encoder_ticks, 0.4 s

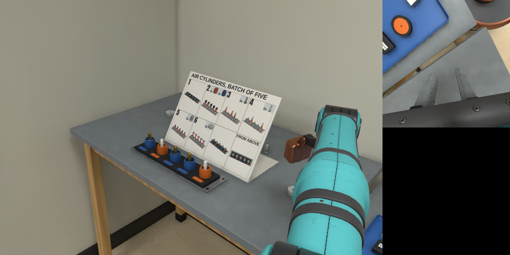R joints -43 -15 114 0 81 -47, 383 302 113, 0 0 -100, -100 0 0, 34. Base. Camera -196 -215 664, 35 83 -43, 92 -39 1
1557,1880,3340,2048,2971,1515,34,0,0,2048

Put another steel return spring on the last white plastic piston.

1560,1981,3256,2048,2955,1512,34,0,0,2048
